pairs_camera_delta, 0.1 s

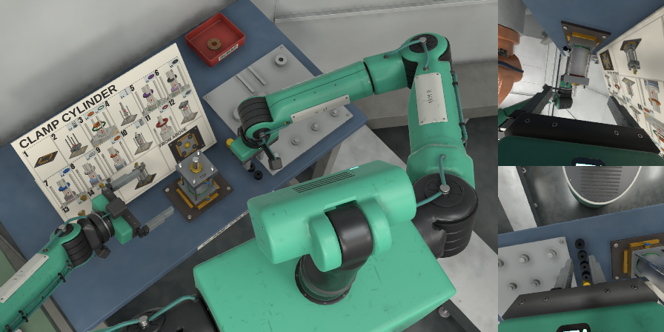R 10 -15 1540, -3 43 90, -77 56 -29, 31. L -217 60 1397, 71 -50 49, -67 -68 29, 110. Base. Camera 1436, 4 -42 -91

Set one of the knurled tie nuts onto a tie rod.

R: position x=-1 y=+6 z=+15 rotation rx=+0.1 ry=-0.1 rz=+0.1 | L: position x=+0 y=+0 z=+0 | base forward=+0 left=+0 turn_left=+0.0
